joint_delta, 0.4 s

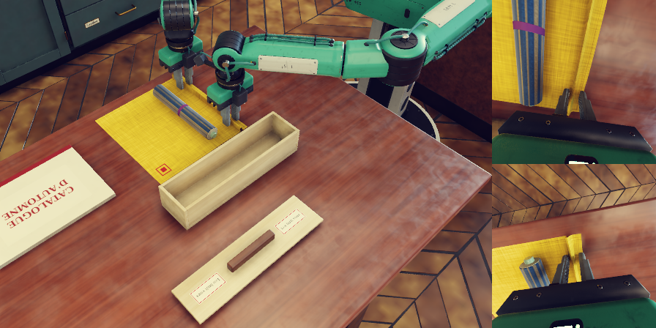R joints 96 55 -106 97 -88 78 -37, 602 -344 13, 0 0 -100, -98 21 0, 20. L joints 85 -9 -90 55 85 -87 -38, 641 -159 13, 0 0 -100, -98 21 0, 20. Torso joints 457. Camera 1382 396 922, -53 -36 -76, -57 82 1

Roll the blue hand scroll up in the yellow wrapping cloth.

R498500499499499497499496 L498499499498499501499496
